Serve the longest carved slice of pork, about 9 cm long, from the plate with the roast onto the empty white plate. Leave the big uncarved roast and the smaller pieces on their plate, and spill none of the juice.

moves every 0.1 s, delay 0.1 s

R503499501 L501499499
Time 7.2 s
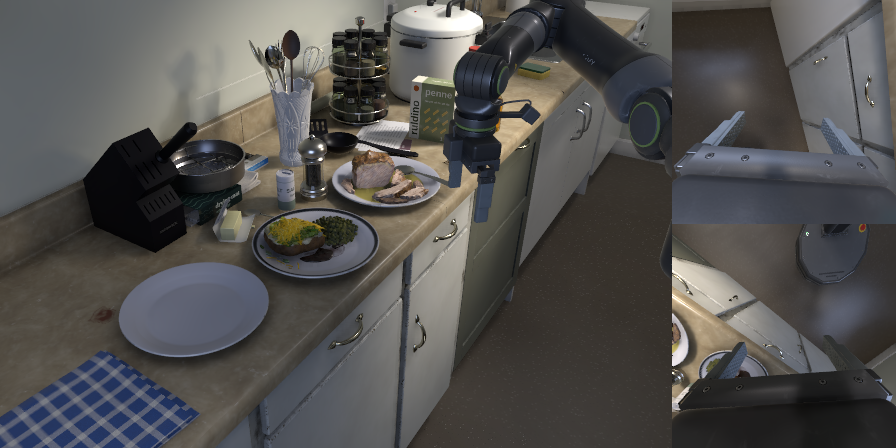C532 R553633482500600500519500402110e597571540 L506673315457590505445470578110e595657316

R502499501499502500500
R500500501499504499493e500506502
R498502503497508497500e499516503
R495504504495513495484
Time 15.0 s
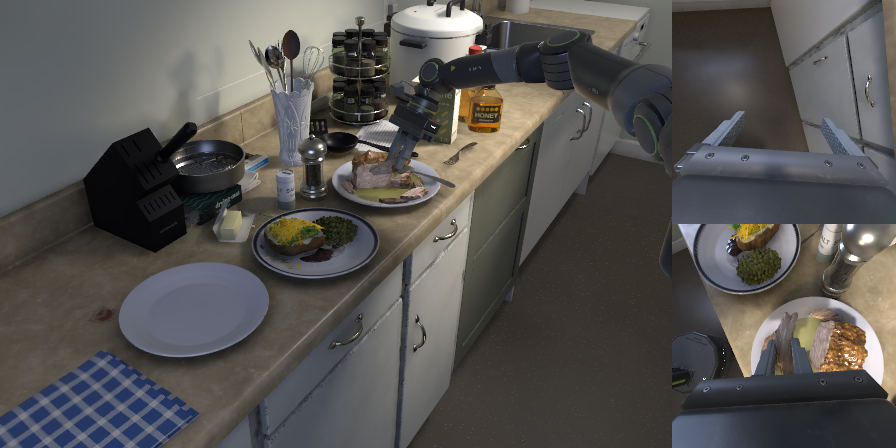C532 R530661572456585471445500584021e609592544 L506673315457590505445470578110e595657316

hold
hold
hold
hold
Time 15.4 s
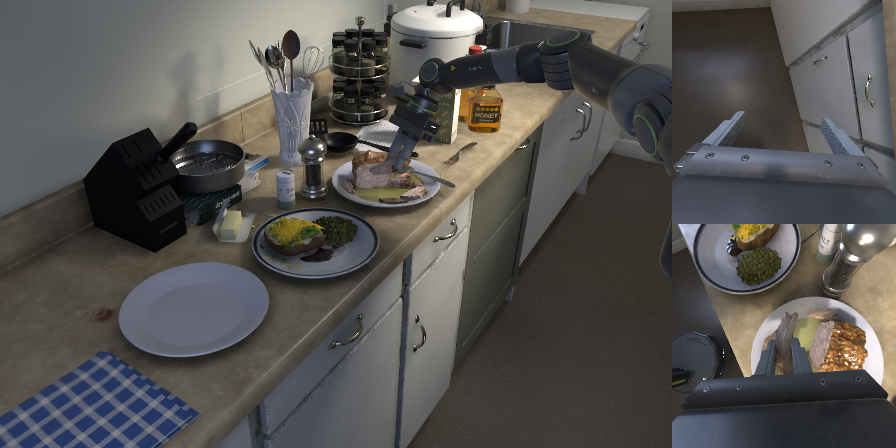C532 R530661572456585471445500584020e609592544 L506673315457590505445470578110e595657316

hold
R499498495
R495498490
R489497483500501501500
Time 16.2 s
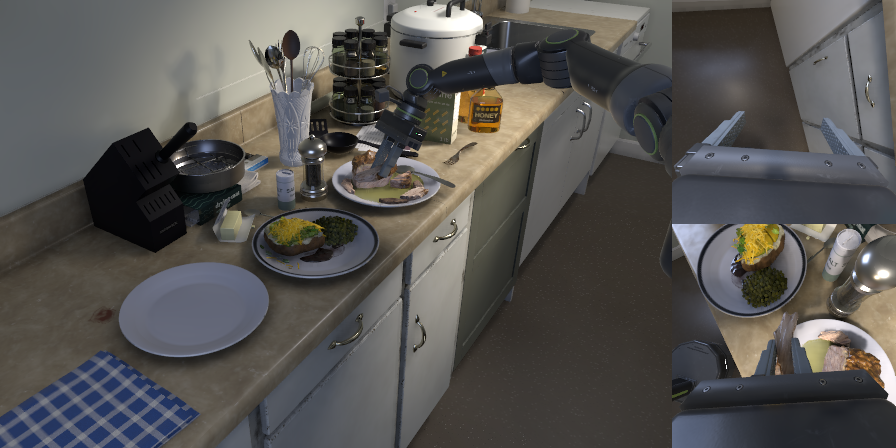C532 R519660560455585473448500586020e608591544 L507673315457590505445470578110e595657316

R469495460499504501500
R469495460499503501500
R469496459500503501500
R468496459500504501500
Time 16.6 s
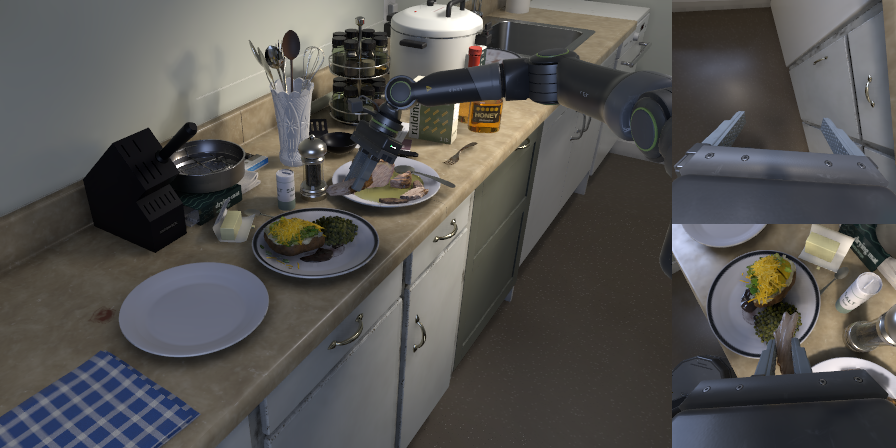C532 R504659543452584475453500588020e603599542 L506673315457590505445470578110e595657316

R468496460500504501500
R469496460500504501500
R469496459500504501500
R468496460500504501500
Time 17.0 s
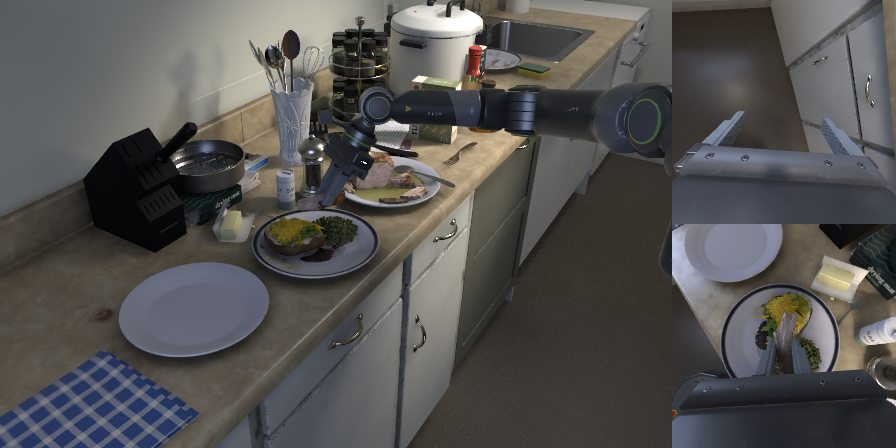C532 R489658525450584478458499591020e592613536 L506673315457590505445470578110e595657316

R468496460500504500500
R469496459500503500500
R469496459500503501500
R468496460500504501500
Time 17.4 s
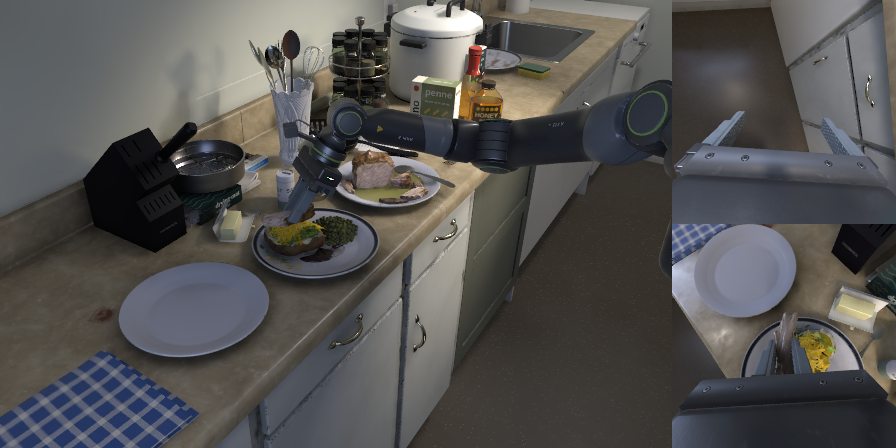C532 R475657509449584480463500593020e575626523 L506673315457590505445470578110e595657316

R469496460500504501500
R469496460500504501500
R469497460500504501500
R469501460500503501500
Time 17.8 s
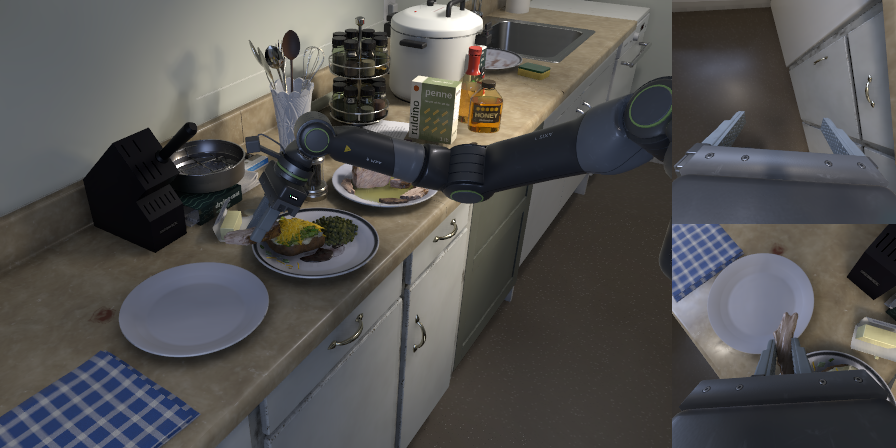C532 R460656492447583483468500595020e560631505 L506673315457590505445470578110e596657316

R470507461500503501500
R474519466500503501500
R478529471
R486534480500501501500
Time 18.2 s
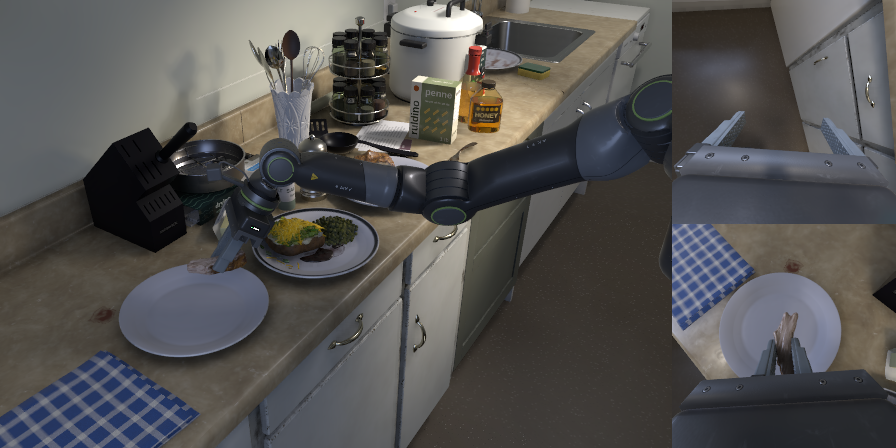C532 R444662474446583485473500596020e547631487 L506673314457590505445470578110e596657316

R492533489
R497527495
R499519497
R501513499
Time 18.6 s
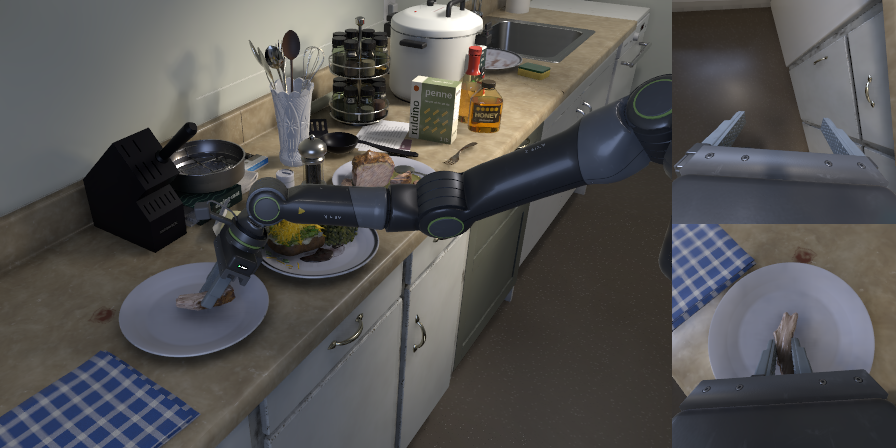C532 R440675469446583485473500596020e544631477 L506673315457590505445470578110e596657316

R502509499
R503504500
R503500500
hold
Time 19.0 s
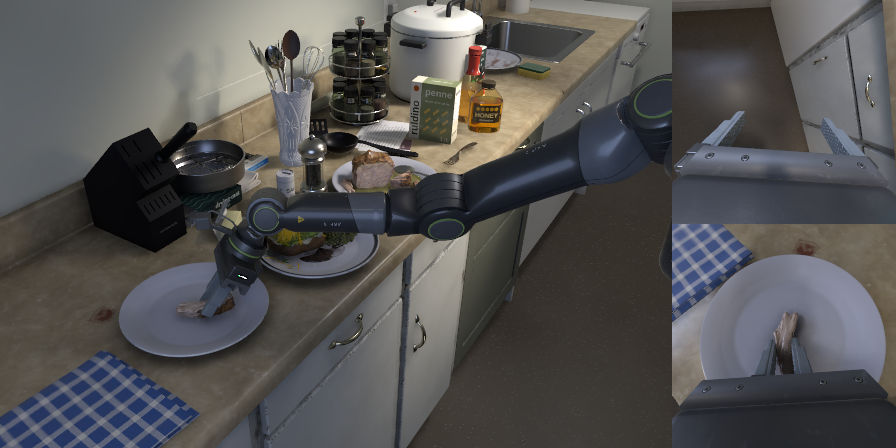C532 R440679468445582485473500596020e544631476 L507673315457590505445470578110e596657316

hold
R502500500500500500518
hold
hold
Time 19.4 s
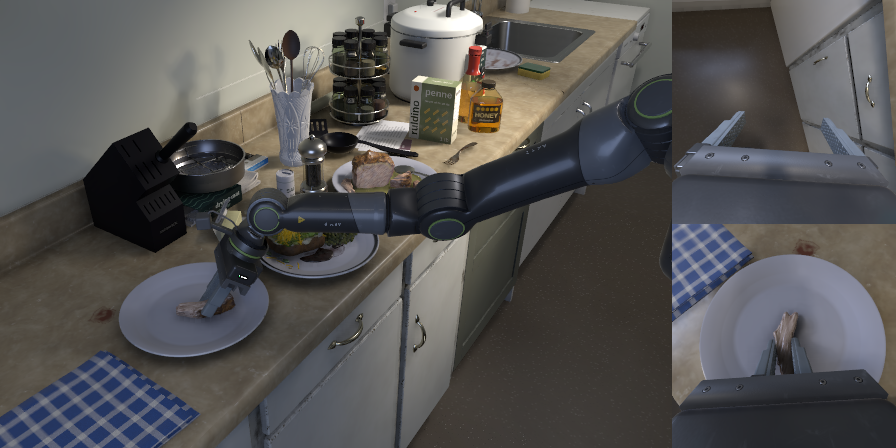C532 R440679468445582485473500596020e544631476 L507673314457590505445470578110e596657316

hold
hold
hold
R504495500500500500509
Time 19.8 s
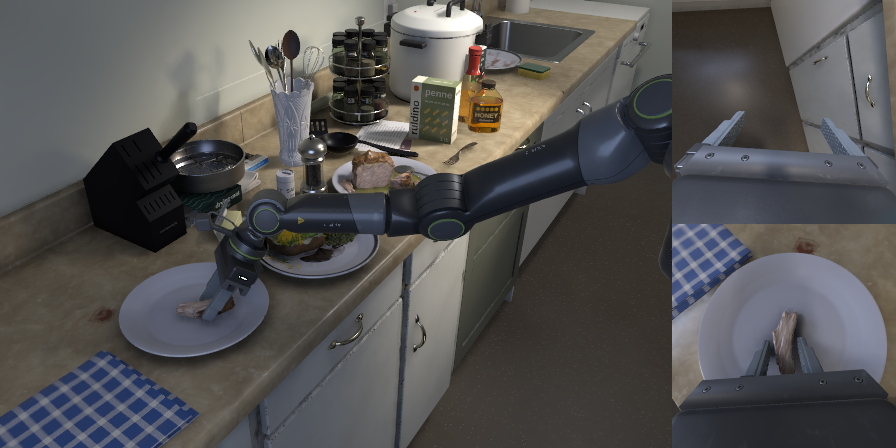C532 R440680469445582485473500596038e544631476 L506673315457590505445470578110e596657316

R506492500
R509488502
R512482503
R514477503
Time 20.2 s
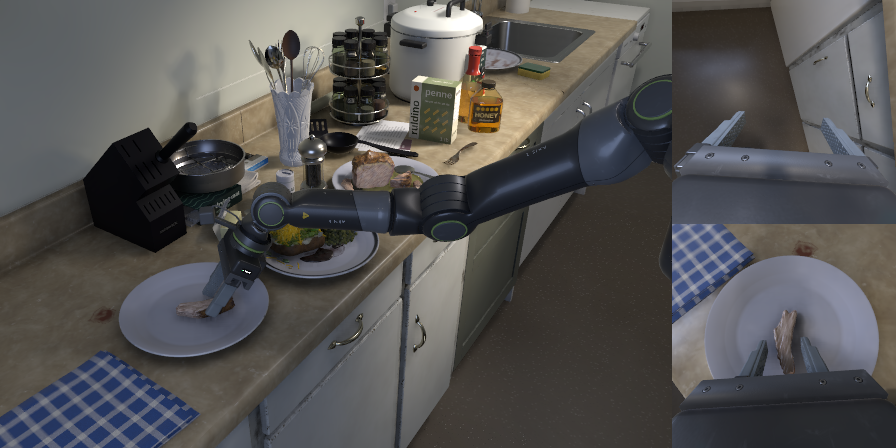C532 R441677469445582485473500596047e546633478 L506673315457590505445470578110e596657316

R514473503
R514470503
R514466503
R513466503
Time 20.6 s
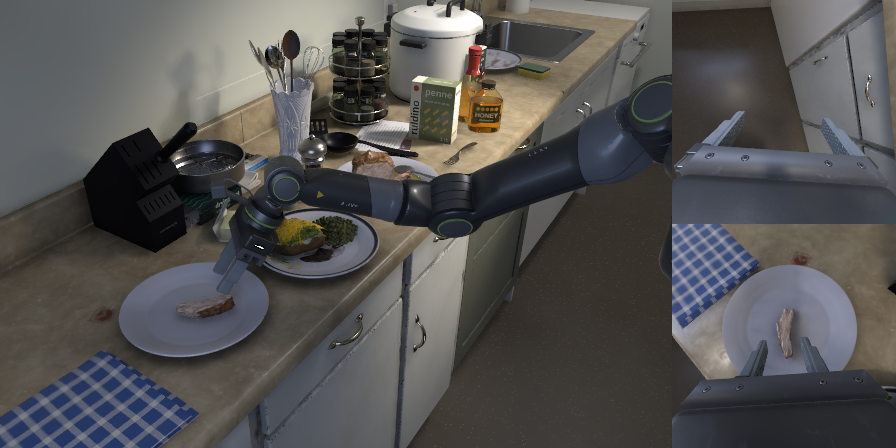C532 R448664471445582485474500596047e549635484 L507673315457590505445470578110e596657316

R511469502
R508477501
R506484501
R504491500
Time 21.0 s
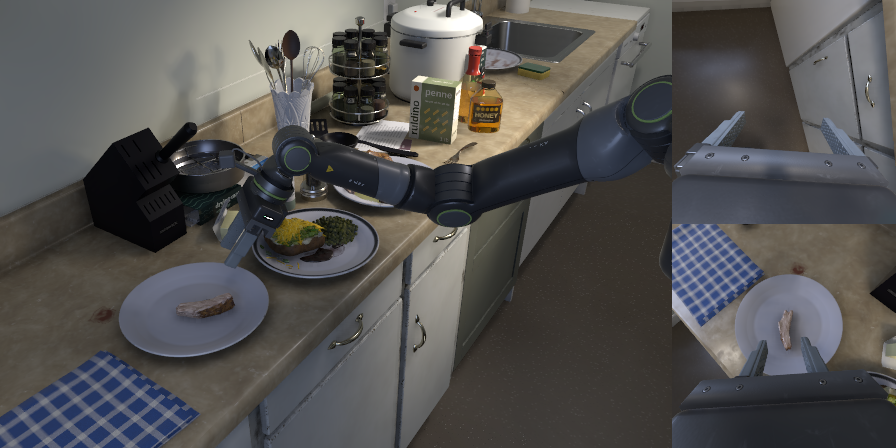C532 R452652472445582485474500596047e550633489 L507673315457590505445470578110e596657316

hold
hold
hold
hold
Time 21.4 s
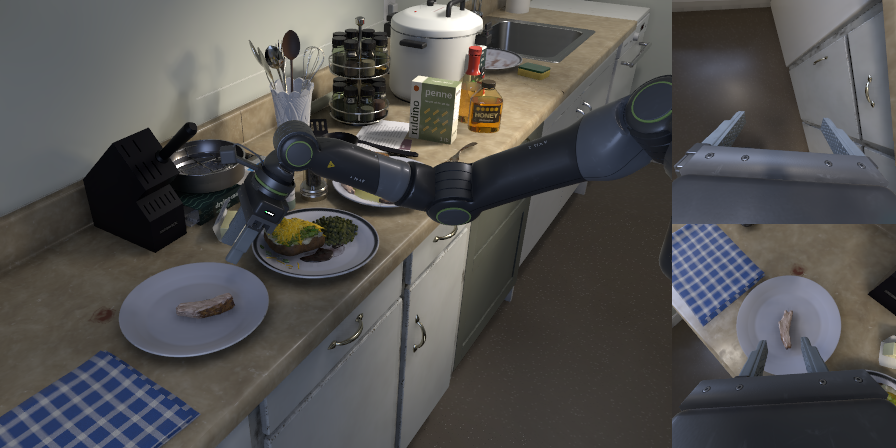C532 R452651472445582485473500596047e550633490 L506673315457590505445470578110e596657316

hold
R501499501
hold
hold
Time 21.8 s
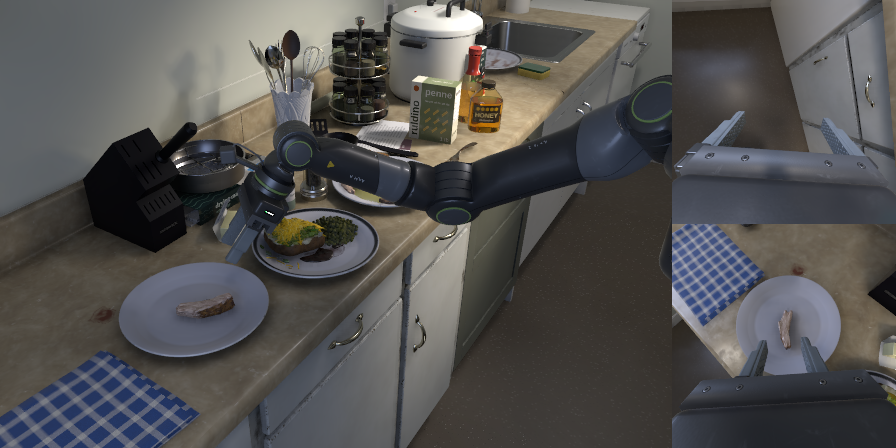C532 R452651472445582485473500596047e550632490 L506673315457590505445470578110e596657316

hold
hold
hold
hold
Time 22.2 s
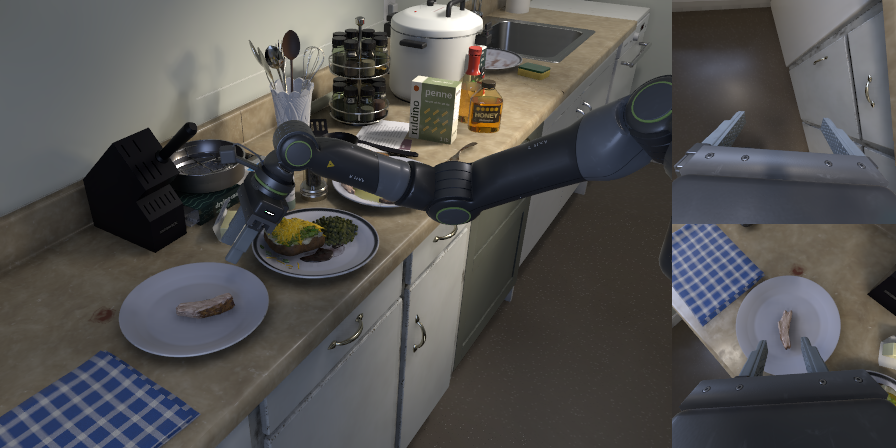C532 R452651472445582485473500596047e550632490 L506673315457590505445470578110e596657316

hold
hold
hold
hold
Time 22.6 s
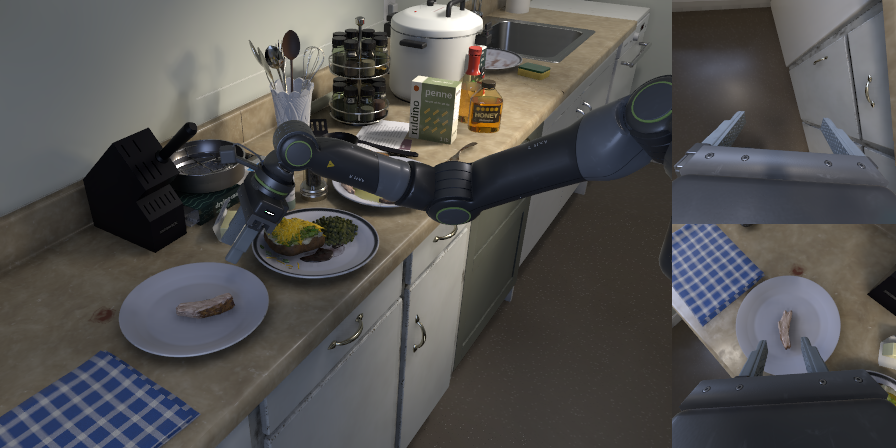C532 R452651472445582485473500596047e550632490 L506673315457590505445470578110e596657316

hold
hold
hold
hold
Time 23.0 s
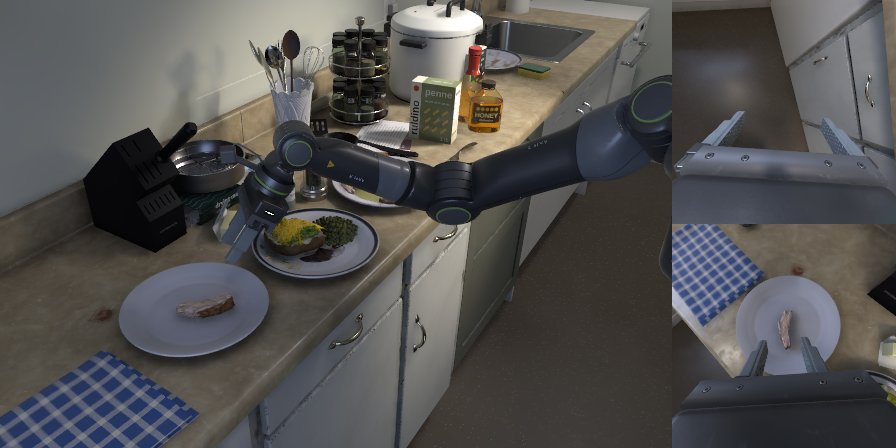C532 R452651472445582485473500596047e550632490 L506673315457590505445470578110e596657316

hold
hold
hold
hold
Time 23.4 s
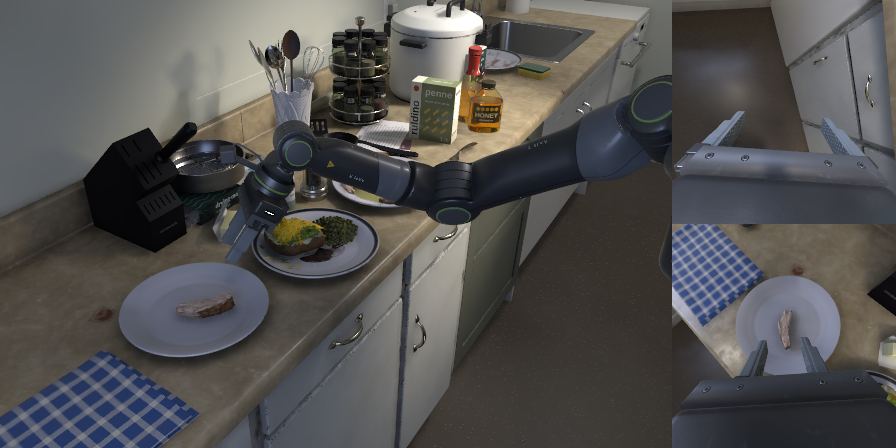C532 R452651472445582485473500596047e550632490 L506673315457590505445470578110e596657316

done
